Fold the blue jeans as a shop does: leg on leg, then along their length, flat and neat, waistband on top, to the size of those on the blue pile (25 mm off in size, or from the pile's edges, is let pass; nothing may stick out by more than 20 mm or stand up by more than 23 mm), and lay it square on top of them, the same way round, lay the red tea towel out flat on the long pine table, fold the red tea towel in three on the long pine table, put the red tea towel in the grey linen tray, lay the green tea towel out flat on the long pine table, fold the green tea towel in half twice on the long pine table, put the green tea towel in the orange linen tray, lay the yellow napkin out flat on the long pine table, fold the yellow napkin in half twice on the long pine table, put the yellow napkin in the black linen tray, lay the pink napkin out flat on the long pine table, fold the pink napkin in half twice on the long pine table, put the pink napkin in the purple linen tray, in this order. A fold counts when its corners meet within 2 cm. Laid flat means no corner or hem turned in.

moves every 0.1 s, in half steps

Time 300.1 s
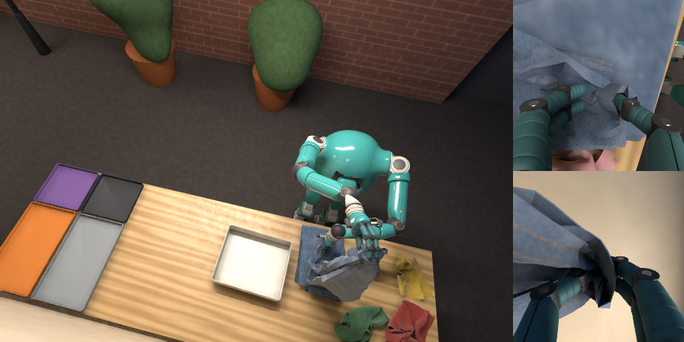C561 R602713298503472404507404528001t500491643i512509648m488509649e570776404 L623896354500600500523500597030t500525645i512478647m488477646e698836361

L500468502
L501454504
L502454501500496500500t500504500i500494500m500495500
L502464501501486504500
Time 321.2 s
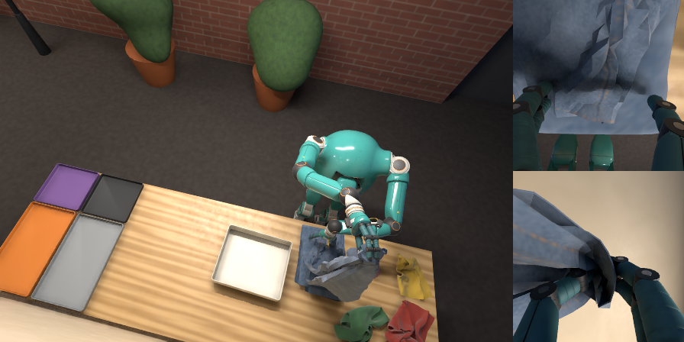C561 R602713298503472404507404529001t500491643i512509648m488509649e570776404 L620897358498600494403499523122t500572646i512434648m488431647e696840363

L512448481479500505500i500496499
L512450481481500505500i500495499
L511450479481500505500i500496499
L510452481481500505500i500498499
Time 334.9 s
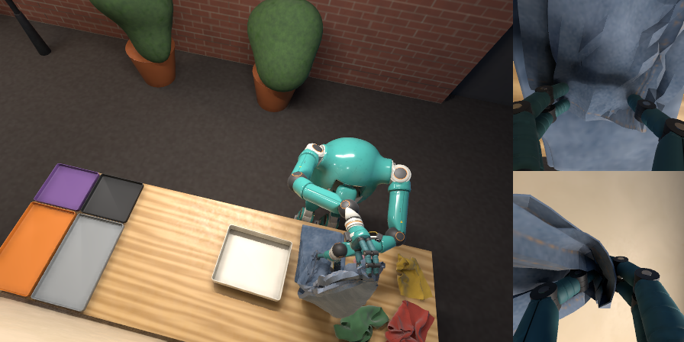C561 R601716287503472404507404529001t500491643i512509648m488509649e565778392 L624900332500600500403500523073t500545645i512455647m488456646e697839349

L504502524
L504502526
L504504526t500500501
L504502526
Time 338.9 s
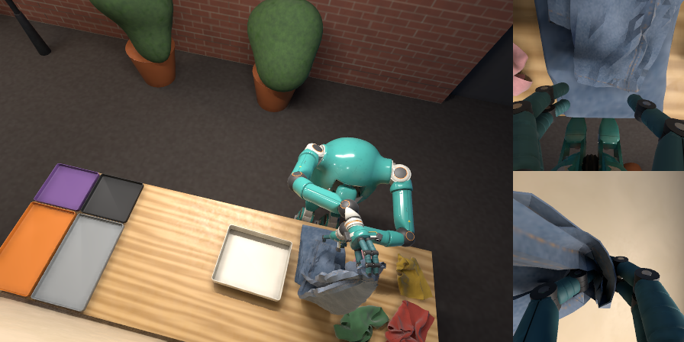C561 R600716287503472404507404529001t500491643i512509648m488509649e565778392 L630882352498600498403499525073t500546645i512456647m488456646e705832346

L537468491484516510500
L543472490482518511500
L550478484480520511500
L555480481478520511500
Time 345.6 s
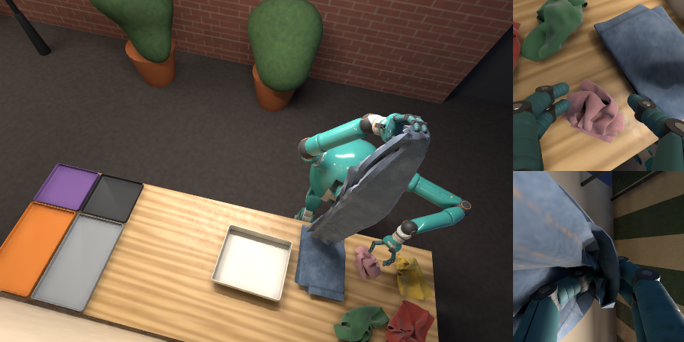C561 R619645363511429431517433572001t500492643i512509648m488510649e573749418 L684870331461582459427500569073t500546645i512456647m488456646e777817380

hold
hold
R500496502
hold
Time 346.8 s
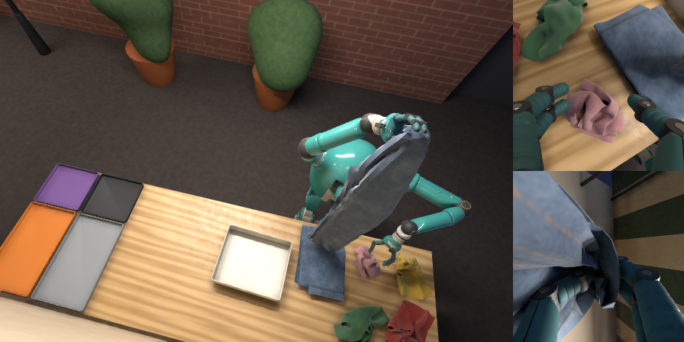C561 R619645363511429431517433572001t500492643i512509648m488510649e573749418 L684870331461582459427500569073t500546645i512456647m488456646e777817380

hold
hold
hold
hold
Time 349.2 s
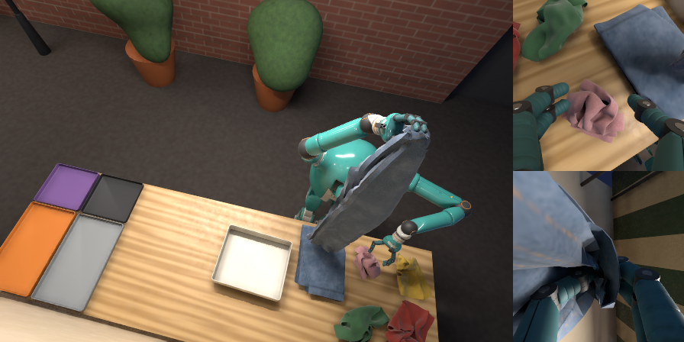C561 R619645363511429431517433572001t500492643i512509648m488510649e573749418 L684870331461582459427500569073t500546645i512456647m488456646e777817380

hold
hold
hold
hold
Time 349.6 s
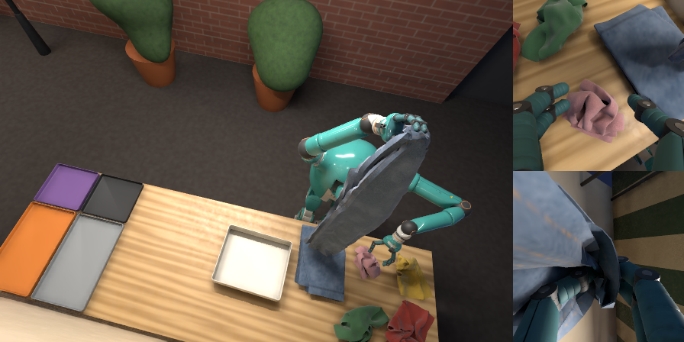C561 R619645363511429431517433572001t500492643i512509648m488510649e573749418 L684870331461582459427500569073t500546645i512456647m488456646e777817380

hold
hold
hold
hold
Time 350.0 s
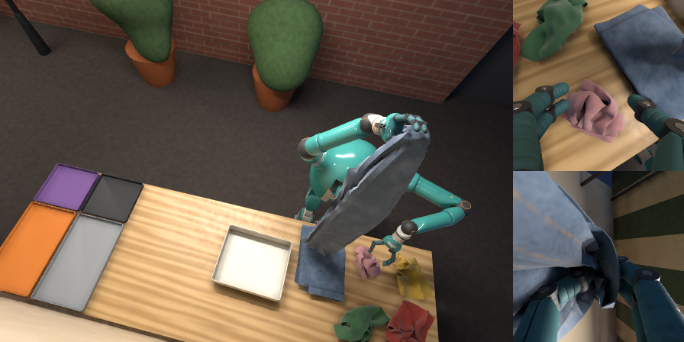C561 R619645363511429431517433572001t500492643i512509648m488510649e573749418 L684870331461582459427500569073t500546645i512456647m488456646e777817380

hold
hold
hold
hold
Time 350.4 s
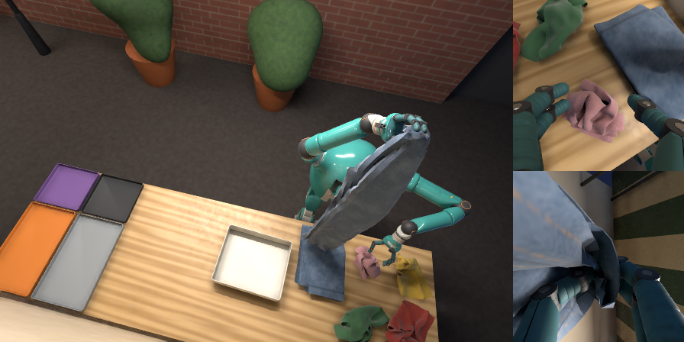C561 R619645363511429431517433572001t500492643i512509648m488510649e573749418 L684870331461582459427500569073t500546645i512456647m488456646e777817380

hold
hold
hold
hold
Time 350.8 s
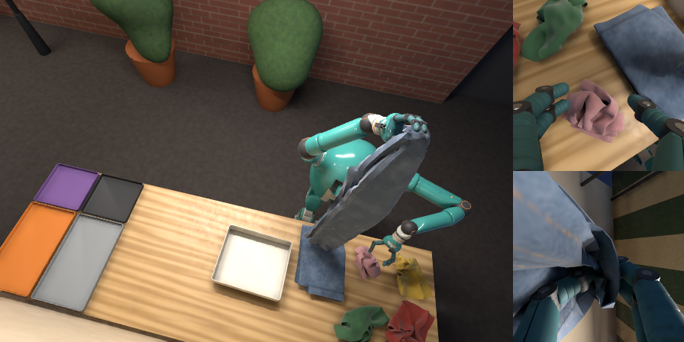C561 R619645363511429431517433572001t500492643i512509648m488510649e573749418 L684870331461582459427500569073t500546645i512456647m488456646e777817380

hold
hold
hold
hold
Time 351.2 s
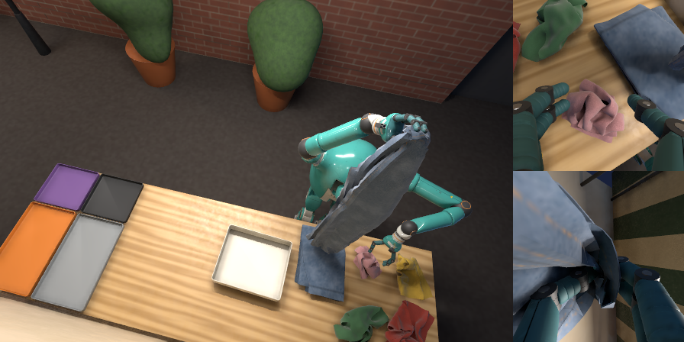C561 R619645363511429431517433572001t500492643i512509648m488510649e573749418 L684870331461582459427500569073t500546645i512456647m488456646e777817380

hold
hold
hold
hold
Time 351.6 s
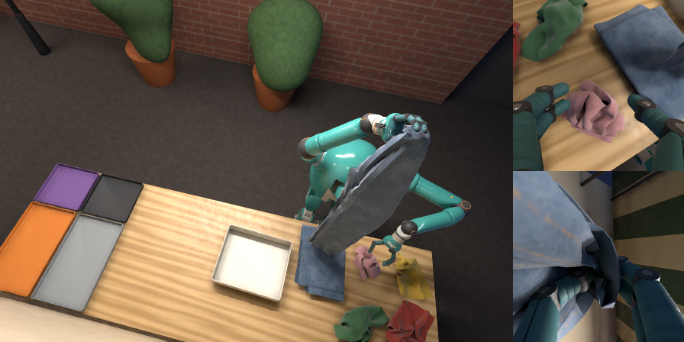C561 R619645363511429431517433572001t500492643i512509648m488510649e573749418 L684870331461582459427500569073t500546645i512456647m488456646e777817380

hold
hold
hold
hold
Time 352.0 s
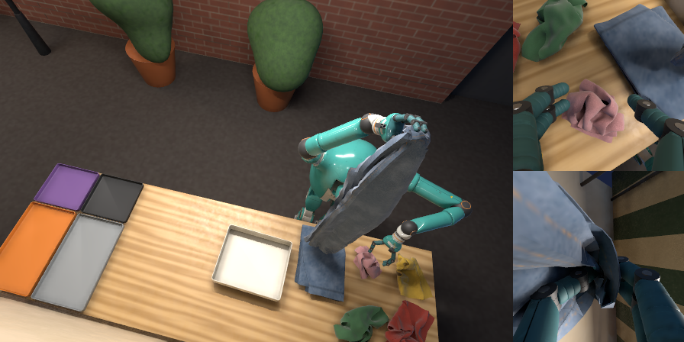C561 R619645363511429431517433572001t500492643i512509648m488510649e573749418 L684870331461582459427500569073t500546645i512456647m488456646e777817380

hold
hold
hold
hold
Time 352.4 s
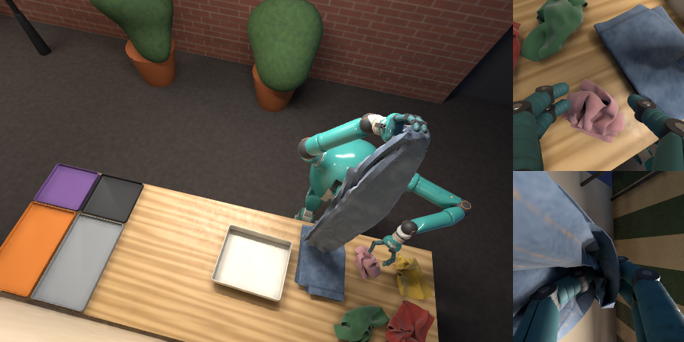C561 R619645363511429431517433572001t500492643i512509648m488510649e573749418 L684870331461582459427500569073t500546645i512456647m488456646e777817380

hold
hold
hold
hold
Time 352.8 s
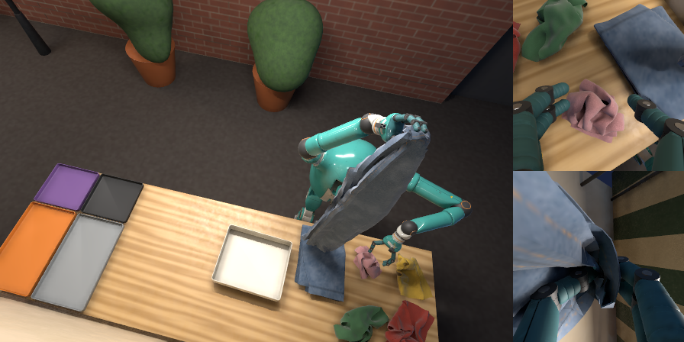C561 R619645363511429431517433572001t500492643i512509648m488510649e573749418 L684870331461582459427500569073t500546645i512456647m488456646e777817380

hold
hold
hold
hold
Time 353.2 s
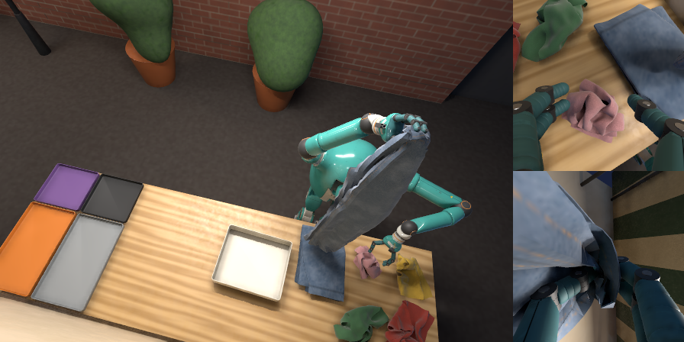C561 R619645363511429431517433572001t500492643i512509648m488510649e573749418 L684870331461582459427500569073t500546645i512456647m488456646e777817380

hold
hold
hold
hold
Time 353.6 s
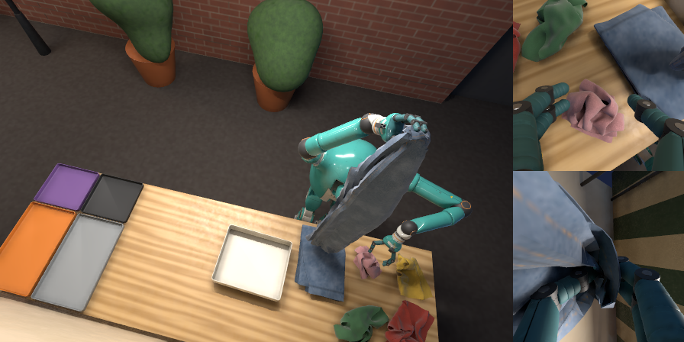C561 R619645363511429431517433572001t500492643i512509648m488510649e573749418 L684870331461582459427500569073t500546645i512456647m488456646e777817380

hold
hold
hold
hold
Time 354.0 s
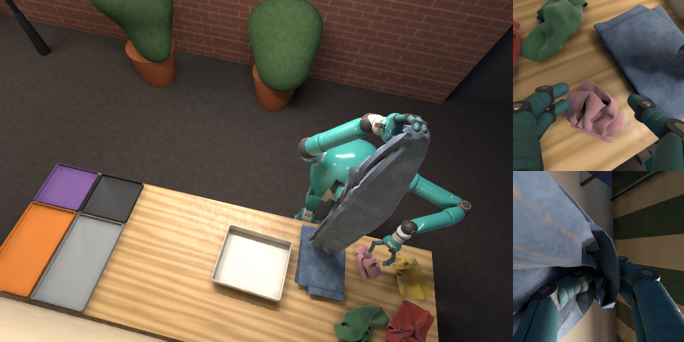C561 R619645363511429431517433572001t500492643i512509648m488510649e573749418 L684870331461582459427500569073t500546645i512456647m488456646e777817380

hold
hold
hold
hold
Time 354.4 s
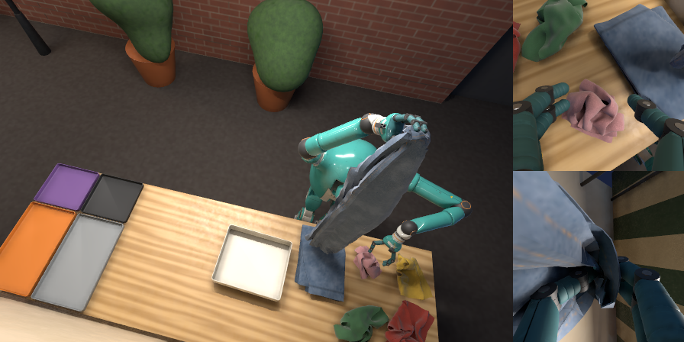C561 R619645363511429431517433572001t500492643i512509648m488510649e573749418 L684870331461582459427500569073t500546645i512456647m488456646e777817380

hold
hold
hold
hold
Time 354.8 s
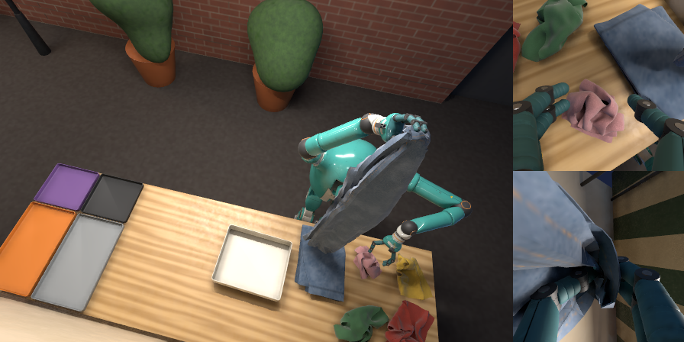C561 R619645363511429431517433572001t500492643i512509648m488510649e573749418 L684870331461582459427500569073t500546645i512456647m488456646e777817380

hold
hold
hold
R502496501
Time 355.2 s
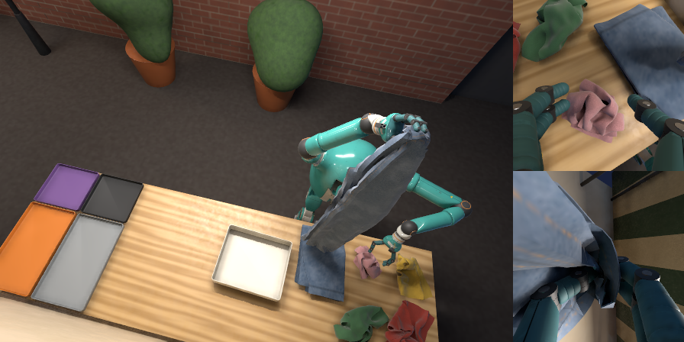C561 R619645363511429431517433572001t500492643i512509648m488510649e573749418 L684870331461582459427500569073t500546645i512456647m488456646e777817380

R508498506
R515502513
R526506521
R530510524
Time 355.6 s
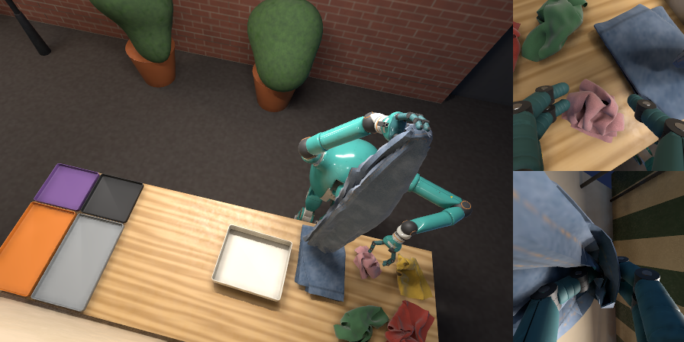C561 R622647366511429431517433572001t500492643i512509648m488510649e573749418 L684870331461582459427500569073t500546645i512456647m488456646e777817380

R532516521
R528522516
R516526506502500500500
R505530495506500499500
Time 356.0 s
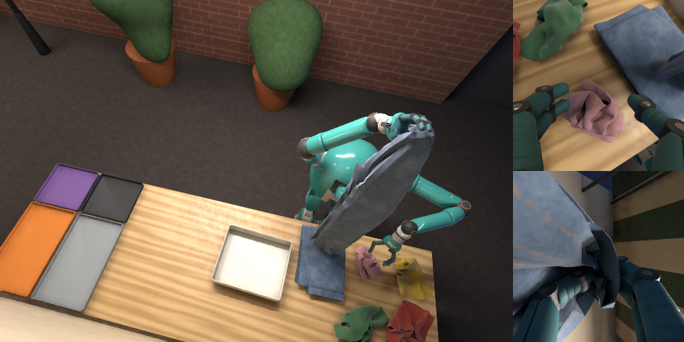C561 R627652369510430430517432571001t500492643i512509648m488510649e573749418 L684870331461582459427500569073t500546645i512456647m488456646e777817380

R497534480508500498500
R492538469508500498500
R492536465510500498500
R492532465510500498500
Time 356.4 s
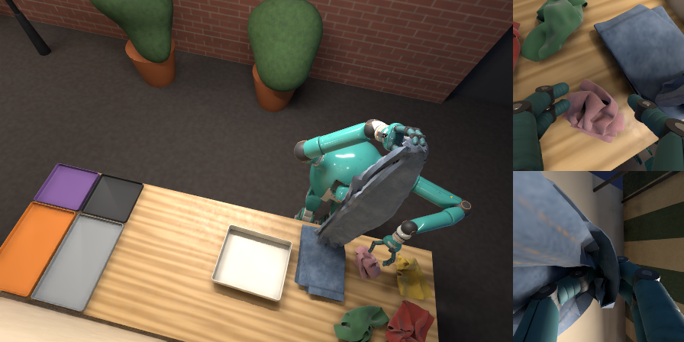C561 R626661362509435425515426566001t500491643i512509648m488510649e569752416 L684870331461582459427500569073t500546645i512456647m488456646e777817380

R492528465506500499500
R491526463504500499500
R491526463504500499500
R491526463504500499500
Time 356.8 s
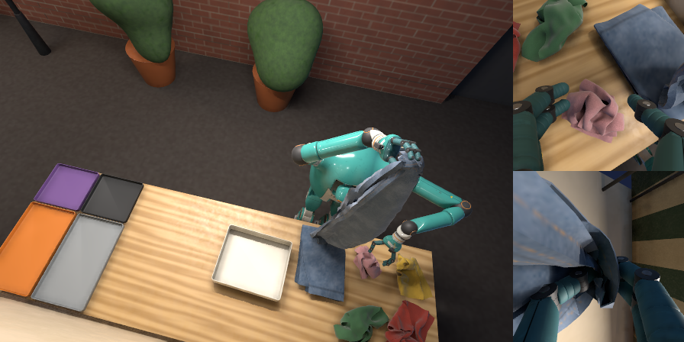C561 R624667354509438422515423562001t500491643i512509648m488510649e567755413 L684870331461582459427500569073t500546645i512456647m488456646e777817380

R491526463506500499500
R492522465506500499500
R492522465504500499500e497514480
R493526463504500499500
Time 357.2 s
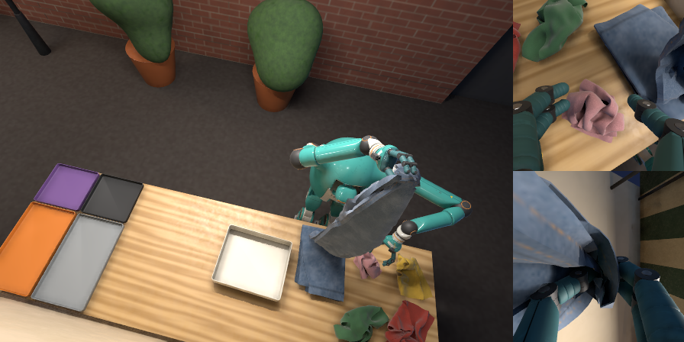C561 R622673346508442419514420559001t500491643i512509648m488510649e565758410 L684870331461582459427500569073t500546645i512456647m488456646e777817380

R494528460506500499500
R493524465504500499500
R491524463504500499500
R491524463506500499500
